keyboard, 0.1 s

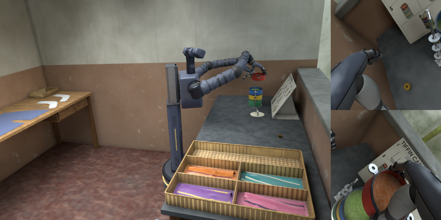R 756 578 2260, 5 100 -1, 99 -5 9, 96, tips 15 -9 123, 21 106 123, 4 109 126, -13 106 122, -29 106 101. L 761 679 2464, -1 100 0, -96 -1 27, 96, tips 15 25 116, 21 -119 116, 4 -120 117, -13 -120 114, -28 -114 95. Base. Camera 1630, -3 34 94, 100 8 0

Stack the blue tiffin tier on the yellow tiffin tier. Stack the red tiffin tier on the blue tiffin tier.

R> f9 x10
